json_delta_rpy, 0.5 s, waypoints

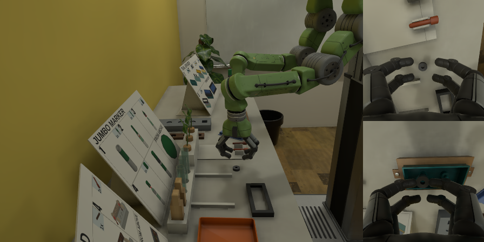R 431 -121 38, 7 0 -100, 1 100 0, 20, tips 18 -19 131, 18 17 131, -18 14 130, -18 -13 130. L 459 331 44, -2 -6 -100, -97 24 1, 38, tips 18 28 131, 18 -26 131, -18 -26 131, -18 26 131. Base. Camera 525 1157 526, 13 -92 -38, -99 -11 -8

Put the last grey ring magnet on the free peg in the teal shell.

{"right": {"position": {"x": -0.4, "y": -0.1, "z": 0.4}, "grip": 0.04, "thumb": {"thumb_x": 0.0, "thumb_y": 2.3, "thumb_z": -1.0}, "index": {"index_x": 0.0, "index_y": -3.9, "index_z": -2.0}, "middle": {"middle_x": 0.0, "middle_y": 0.1, "middle_z": -0.1}, "ring": {"ring_x": 0.0, "ring_y": 0.1, "ring_z": 0.1}}, "left": {"position": {"x": 0.4, "y": -0.4, "z": -3.8}, "rotation": {"roll": -0.3, "pitch": -0.4, "yaw": -3.5}, "grip": 0.29, "thumb": {"thumb_x": 0.0, "thumb_y": -1.4, "thumb_z": 0.0}, "index": {"index_x": 0.0, "index_y": 1.1, "index_z": -0.1}, "middle": {"middle_x": 0.0, "middle_y": 1.1, "middle_z": -0.1}, "ring": {"ring_x": 0.0, "ring_y": -0.1, "ring_z": -0.1}}, "base": {"forward": -0.1, "left": 0.0, "turn_left": 0.0}}
